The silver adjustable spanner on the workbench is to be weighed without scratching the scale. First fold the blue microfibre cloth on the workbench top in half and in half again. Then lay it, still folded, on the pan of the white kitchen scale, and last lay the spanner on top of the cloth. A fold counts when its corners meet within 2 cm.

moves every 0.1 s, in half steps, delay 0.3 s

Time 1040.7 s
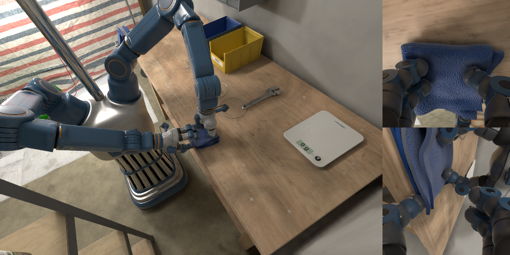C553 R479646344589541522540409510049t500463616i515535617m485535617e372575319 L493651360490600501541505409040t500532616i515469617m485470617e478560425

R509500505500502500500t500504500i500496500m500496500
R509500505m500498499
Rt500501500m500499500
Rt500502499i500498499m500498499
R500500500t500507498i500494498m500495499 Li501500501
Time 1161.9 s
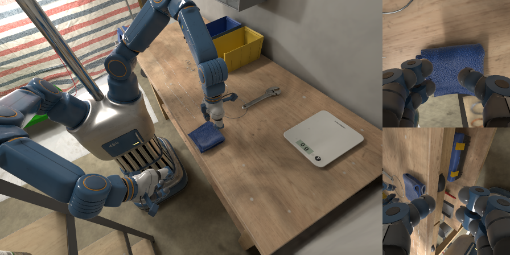C553 R460633298553576537438565457025t500475616i515523617m485523618e367572317 L500641359497600498536499407028t500526615i515475617m485475617e474555426

R500498500 L485526494i500497501m500497501
L491514495
L496504498t500501500
hold
hold
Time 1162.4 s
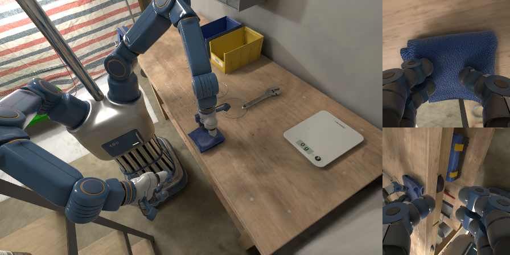C553 R460633297553576537438565457025t500475616i515523617m485523618e367573317 L495648357497600498536499407029t500526616i515475617m485475617e476557423

hold
L499500502
L499504502
L500508500
L500508500
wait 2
L499500502
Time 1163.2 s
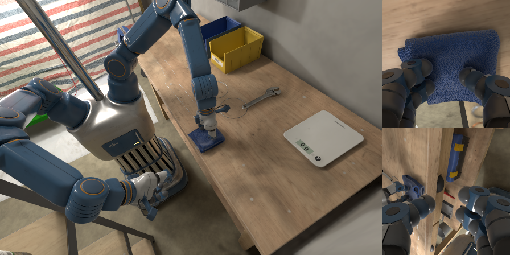C553 R459633297553576537438565457025t500475616i515523617m485523618e367573317 L495650357497600498536499407030t500527616i515474618m485474617e476558423

hold
hold
L500500500
L500502500
hold
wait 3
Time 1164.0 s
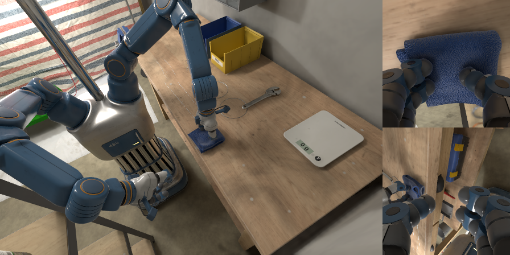C553 R459633297553576537438565457025t500475616i515523617m485523618e367573317 L495650357497600498536499407030t500527616i515474617m485474617e476558423

L500502500
hold
Li501500500m499500500
L499502502
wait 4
L496502498500496500500
L493502496500490500500t500501501
L488502496500486500500
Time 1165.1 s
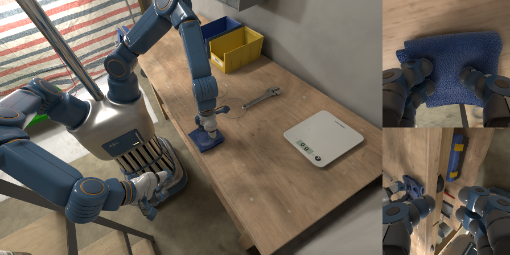C553 R459633297553576537438565457025t500475616i515523617m485523618e367573317 L495650357497600498536499407030t500527616i515475617m485474617e477558423

L487500495500484500500i500499500
L487500495500482500500
L487502495500480500500
L485504494500480500500
L483502493500480500500i499499501
